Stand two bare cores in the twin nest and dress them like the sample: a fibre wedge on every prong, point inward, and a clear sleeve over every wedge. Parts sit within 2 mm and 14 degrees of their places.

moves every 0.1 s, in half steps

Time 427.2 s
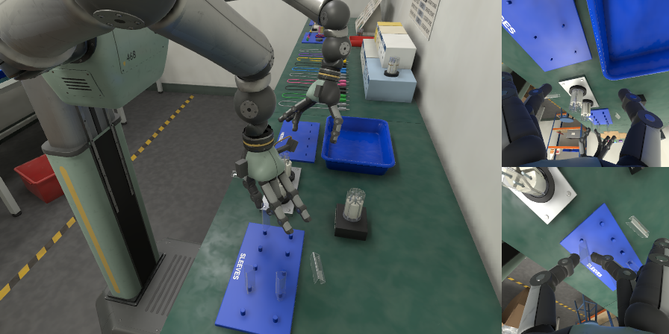C536 R505619378508599492565489424015t500482645i523599633m500515647r477593637e472505331 L545617455478593470580500440105t500562645i523398629m500439647r477398629e518527532

R500474500
R500470500
R500466500
R500466502
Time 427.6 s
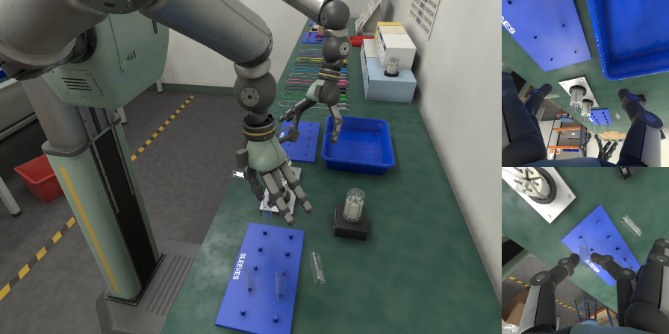C536 R506613378508599492565489424015t500482645i523599633m500515647r477593637e470502330 L545617455478593470580500440105t500562645i523398629m500439647r477398629e518527532

R500468506
R502468510
R505472518500500502500
R509476528500500504500
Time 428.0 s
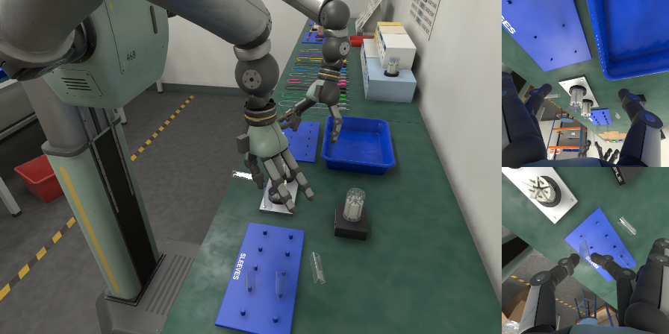C536 R506606381507599492565489424015t500482645i523599633m500515647r477593637e469498332 L545617455478593470580500440105t500562645i523398629m500439647r477398629e518527532

R515482537500500504500
R522486545500500504500e530490549
R522494551500498504500
R520498553500498504500
